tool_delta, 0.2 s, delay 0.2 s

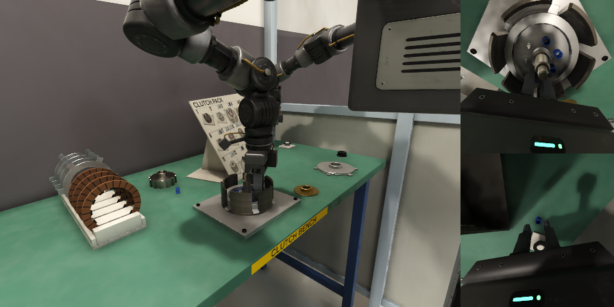R 196 284 1169, 0 100 0, 17 0 99, 26. L 62 285 580, 0 100 0, 28 0 96, 12. Base. Camera 328, -1 29 96, 100 4 0

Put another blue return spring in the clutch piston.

R502502520 L500500500500500500488 B500500500
